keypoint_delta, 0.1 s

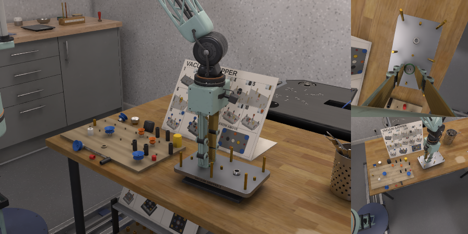R 99 573 1099, 0 100 0, -52 0 -86, 41. Base. Camera 650, 0 37 93, 100 0 0

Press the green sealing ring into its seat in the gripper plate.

R500504500495500492505500508 B500500500
